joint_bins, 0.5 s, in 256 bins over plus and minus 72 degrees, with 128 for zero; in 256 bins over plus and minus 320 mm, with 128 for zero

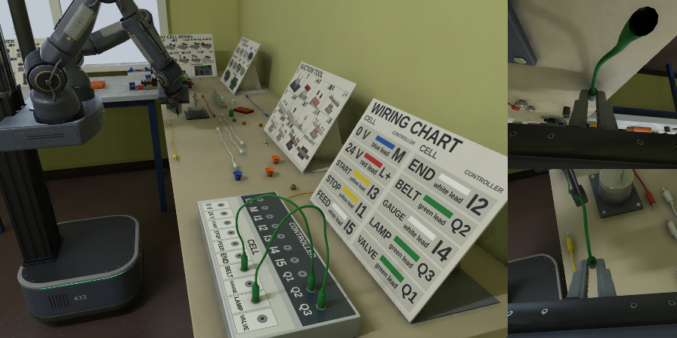R joints -13 43 -20 108 58 40 -132, 467 -69 864, 10 63 -77, 99 -16 0, 11. L joints 7 66 27 96 -82 92 -14, 450 230 803, -7 70 -71, -100 -10 0, 11. Torso joints 505. Base. Camera 393 -1525 1267, 23 88 -42, 97 -26 0

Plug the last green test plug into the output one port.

124 115 125 137 133 120 140 0 126 119 135 125 136 129 120 0 128 128 128 128
